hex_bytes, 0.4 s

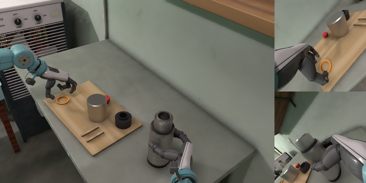R 95 568 508, -64 17 75, 76 -1 65, 64, tips 15 9 124, 21 88 126, 4 88 125. L -274 632 780, 0 100 0, -86 0 -51, 38, tips 15 -10 115, 15 -83 115, 6 -44 75. Camera 673, 2 61 79, 100 -4 0

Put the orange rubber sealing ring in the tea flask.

8008008008008008007B48008008008008008008008008007E080388A800800800A718007EA7EC8058227D9800800800
